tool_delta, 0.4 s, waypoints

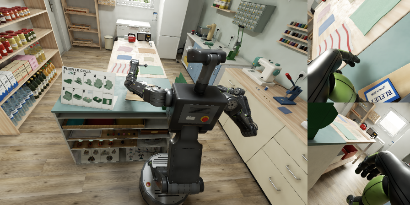R 629 688 1048, -23 91 35, -50 -42 76, 47, tips 15 16 125, 21 77 125, 4 78 125, -12 78 121, -28 80 109. L -91 740 1308, -1 100 1, 4 1 -100, 93, tips 15 7 124, 24 -101 125, 6 -100 125, -10 -40 66, -21 -39 59. Base. Camera 1701, 8 63 77, 99 -12 0

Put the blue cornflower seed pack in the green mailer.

R500500500500500500501t500500499m500499500r500500500l500500500 L492503551497500497499t500500500i500501500m500500500r500500500l500500500 B500500500
